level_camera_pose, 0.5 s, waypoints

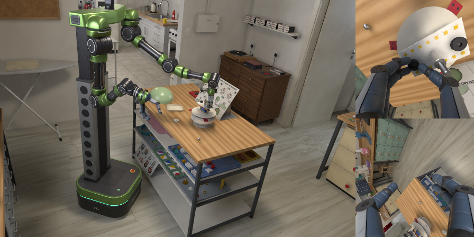R -75 768 1480, 56 78 -29, -75 62 22, 72, tips 0 -45 145, 12 44 147, -12 44 147. L 320 908 1984, 0 100 -7, 1 7 100, 14, tips 0 15 144, 12 -17 146, -12 -14 146. Base. Camera 1093, 4 47 88, 100 -9 0
R481692620556578471425562522072t500500500i500500500m500500500 L580727746500600493501507600014t500500500i500500500m500500500 B500500500

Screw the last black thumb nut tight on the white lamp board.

R481692620556578471425562522073 L580727746493600497590508542000t500485493i500513495m500512496
